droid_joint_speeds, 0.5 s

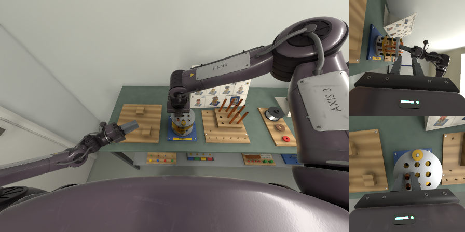R joints 107 9 -124 96 -57 -1 -3, 501 -19 1017, 24 -1 -97, -2 -100 0, 20. L joints 27 80 -85 107 32 42 -32, 415 197 1051, 48 -88 0, 0 0 100, 28. Torso joints 863. Base. Head 0 56. Camera 126 2 1562, 56 0 -83, 0 -100 0

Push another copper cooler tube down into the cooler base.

[0.08, 0.06, 0.05, 0.06, -0.04, 0.05, -0.01, 0.73, 0.00, 0.00, 0.00, 0.00, 0.00, 0.00, 0.00, 0.75, 0.000, 0.000, 0.000, 0.000, 0.00, 0.00]
